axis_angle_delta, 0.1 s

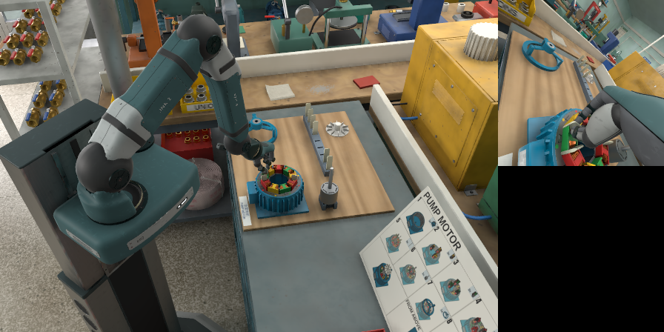R 112 504 126, 7 7 -100, 4 100 7, 0, tips 14 38 122, 16 58 125, 7 45 63. Base. Camera 727 -351 1113, -46 57 -68, 80 60 -4

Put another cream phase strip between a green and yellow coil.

position: 0.0 -0.1 0.0; rotation: -0.93 -0.22 -0.29 0.1; gripper: 0.4; thumb: 0.1 -0.5 0.1; index: 0.0 0.1 0.0; middle: 0.0 -0.1 0.0
base: 0.0 0.0 0.0
